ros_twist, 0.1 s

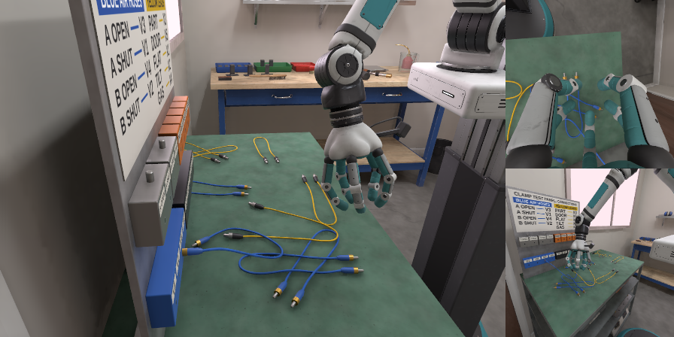R 435 399 185, -23 28 -93, 81 59 -2, 50, tips 0 -33 147, 32 -10 147, 20 27 146, -19 27 146, -31 -10 146. Base. Camera 641 941 520, 1 -90 -45, -100 -1 1

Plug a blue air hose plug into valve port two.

twist: {linear: {x: 0.047, y: 0.005, z: -0.136}, angular: {x: -0.13, y: 0.15, z: 0.93}}
gripper: {position: 0.050}
thumb: {thumb_x: 0.000, thumb_y: 0.000, thumb_z: 0.000}
index: {index_x: 0.000, index_y: 0.000, index_z: 0.000}
middle: {middle_x: 0.000, middle_y: 0.000, middle_z: 0.000}
ring: {ring_x: 0.000, ring_y: 0.000, ring_z: 0.000}
little: {little_x: 0.000, little_y: 0.000, little_z: 0.000}
cmd_vel: {linear: {x: 0.000, y: 0.000}, angular: {z: 0.00}}
